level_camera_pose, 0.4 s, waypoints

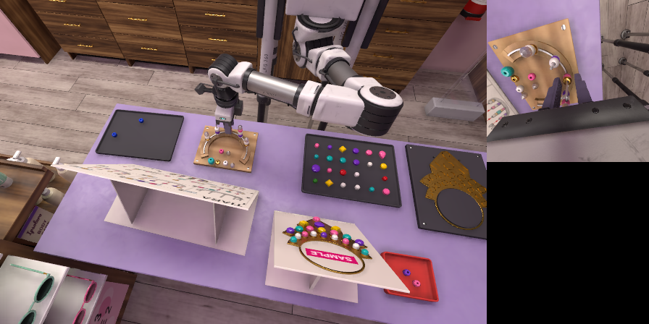R -56 658 508, 0 100 0, 18 0 98, 26. Base. Camera 714, -1 87 49, 100 1 0
R486664377500600500518500598026 B500500500

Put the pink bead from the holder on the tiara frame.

R485649376
